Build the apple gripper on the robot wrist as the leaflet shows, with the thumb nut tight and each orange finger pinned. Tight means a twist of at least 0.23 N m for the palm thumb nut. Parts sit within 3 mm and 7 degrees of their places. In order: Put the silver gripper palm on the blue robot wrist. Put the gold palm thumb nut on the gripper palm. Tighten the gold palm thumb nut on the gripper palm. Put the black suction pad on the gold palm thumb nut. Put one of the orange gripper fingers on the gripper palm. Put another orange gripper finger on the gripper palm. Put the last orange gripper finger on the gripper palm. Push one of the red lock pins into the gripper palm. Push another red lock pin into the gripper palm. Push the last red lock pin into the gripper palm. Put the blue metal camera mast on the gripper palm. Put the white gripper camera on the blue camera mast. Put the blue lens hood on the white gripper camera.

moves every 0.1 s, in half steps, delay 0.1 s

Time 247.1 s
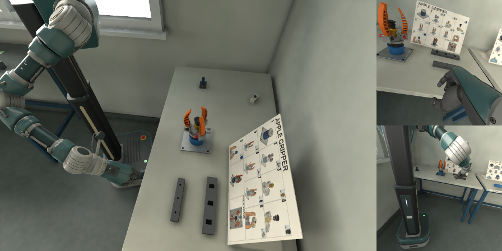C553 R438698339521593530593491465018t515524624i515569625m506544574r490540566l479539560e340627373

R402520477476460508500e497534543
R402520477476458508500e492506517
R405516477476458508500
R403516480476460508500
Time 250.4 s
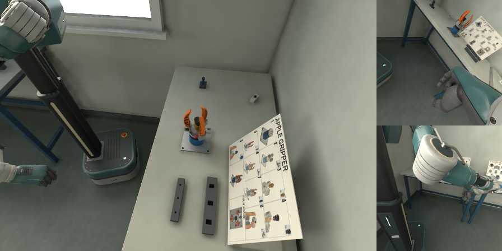C553 R348706335499600500595500530018t515524624i515569625m506544574r490540566l479539560e292632393

hold
hold
hold
hold
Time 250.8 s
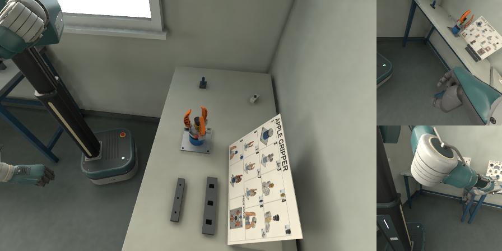C553 R349706335499600500595501530018t515524624i515569625m506544574r490540566l479539560e291632393

hold
hold
hold
hold
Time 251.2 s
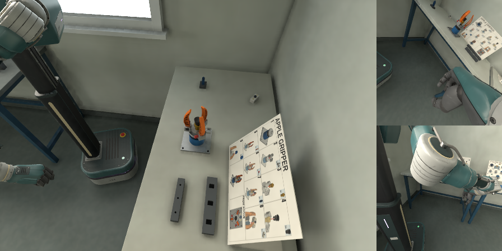C553 R348706335499600500595501530018t515524624i515569625m506544574r490540566l479539560e291632393

hold
hold
R504498504501502501500
R506498505503504503500
R510496506506504505500
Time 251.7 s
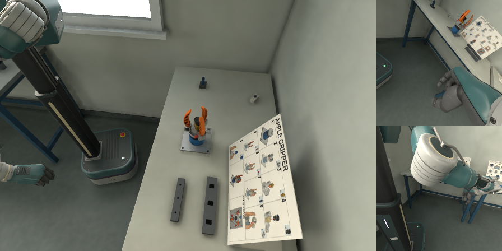C553 R348706336498600502596501529018t515524624i515569625m506544574r490540566l479539560e291632393

R512496508507506507500e508504491
R516496509509508508500e509508492
R518494510509510511500e509506490
R521492513511512512500e509504487
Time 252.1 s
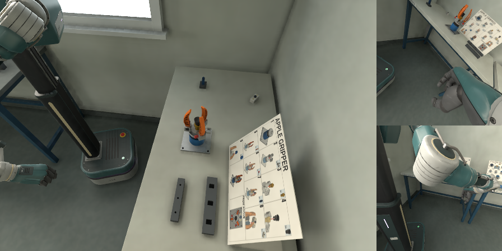C553 R350705337494600508597504524018t515524624i515569625m506544574r490540566l479539560e292632392

R522492514512514513500e512504487
R526492513512518516500e515506484
R529490513512520519500e516506482
R531488514512522519500e514506481
